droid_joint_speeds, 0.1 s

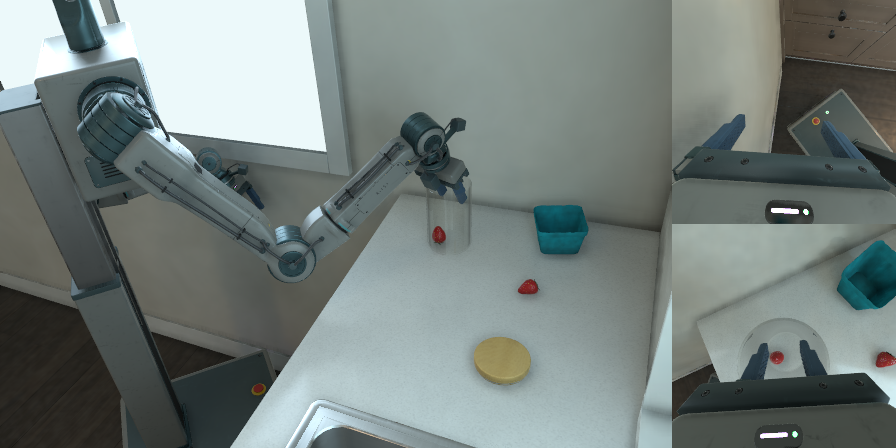R joints 36 14 89 25 -101 -21, 710 -306 1048, 40 18 -90, 42 -91 0, 44. L joints -32 3 125 18 -72 138, 308 199 811, 35 -26 -90, -67 -74 -5, 110. Torso joints 857. Camera 171 -1330 1798, 20 79 -57, 94 -33 -12

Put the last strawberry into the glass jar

[0.06, 0.12, 0.27, 0.16, -0.29, 0.13, 0.60, 0.00, 0.00, 0.00, 0.00, 0.00, 0.00, 0.00, 0.000]
